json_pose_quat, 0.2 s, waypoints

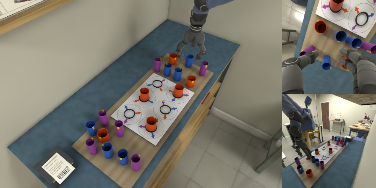R 190 -981 143, 1 0 -100, 92 -40 1, 62, tips 0 -43 176, 15 41 178, -15 41 178. Camera 583 -109 887, -9 -65 -76, -99 13 0
{"arm": {"position": [0.190, -0.981, 0.143], "rotation": [0.002, 0.837, 0.547, 0.002], "gripper": 0.062, "thumb": [0.000, -0.043, 0.176], "index": [0.015, 0.041, 0.178], "middle": [-0.015, 0.041, 0.178]}}

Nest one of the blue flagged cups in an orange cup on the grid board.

{"arm": {"position": [0.153, -1.046, 0.136], "rotation": [0.003, 0.893, 0.449, -0.003], "thumb": [0.000, -0.042, 0.176], "index": [0.015, 0.042, 0.178], "middle": [-0.015, 0.042, 0.178]}}
